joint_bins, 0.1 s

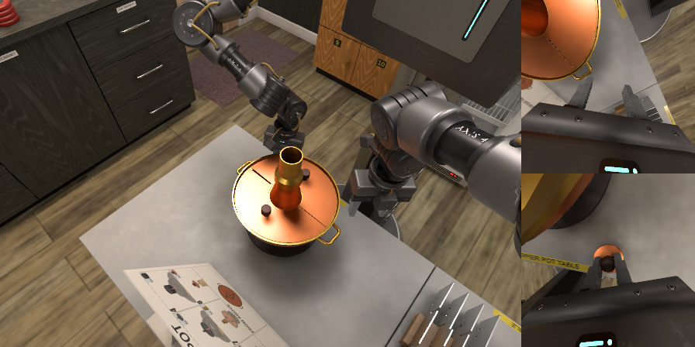R joints 60 27 -125 118 -46 -53 -42, 286 -180 31, 15 8 -99, 50 -87 0, 22. L joints 90 13 -116 132 -70 -17 -106, 336 127 211, 0 0 -100, -75 66 0, 54. Torso joints 865. Base. Camera 732 226 809, -39 -44 -81, -75 66 1

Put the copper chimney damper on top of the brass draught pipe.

132 127 129 134 119 128 139 27 128 128 128 128 128 128 128 125 128 128 128 128
